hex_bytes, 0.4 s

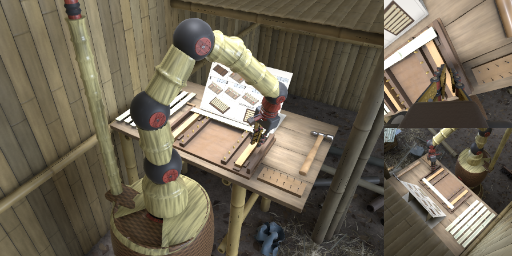R 264 833 992, -9 98 20, 52 21 -83, 11. Base. Camera 1713, -1 61 80, 100 2 0

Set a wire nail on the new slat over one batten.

79CAA876B8A37D549DE9C800800800
